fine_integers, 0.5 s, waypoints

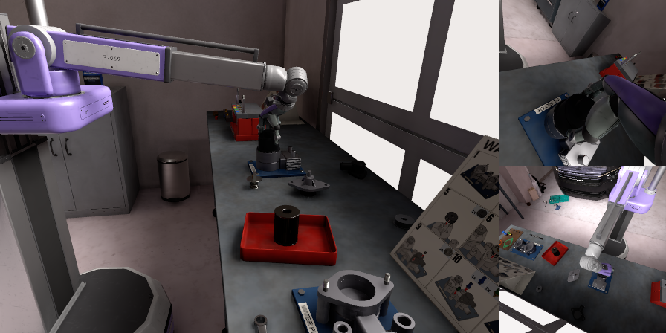R 698 86 118, 0 -1 -100, -51 86 -1, 63, tips 14 6 123, 25 84 123, 6 85 123, -8 29 71, -16 30 62. Camera 596 -965 431, 3 93 -37, 100 -3 0
69805,8647,11824,8342,-30243,180,6350,1393,633,12307,2469,8446,12276,614,8520,12280,-794,2899,7119,-1642,3039,6193

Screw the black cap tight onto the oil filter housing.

69874,8677,11709,-8112,-30325,28,4861,2055,5737,10512,2108,5416,11802,585,5940,11589,-781,2771,6499,-1640,3089,5787
